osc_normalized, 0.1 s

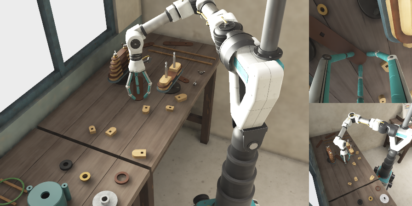R 352 -503 16, 0 13 -99, -1 99 13, 47, tips 0 -30 200, 26 15 200, -26 15 200. Base. Camera 481 841 1051, -12 -77 -63, -98 17 -3

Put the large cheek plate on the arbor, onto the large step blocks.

[-0.001, 0.006, 0.002, 0.000, 0.000, 0.000, 0.45, 0.000, 0.000, 0.000, 0.000, 0.000, 0.000, 0.000, 0.000, 0.000, 0.000, 0.000, 0.000]
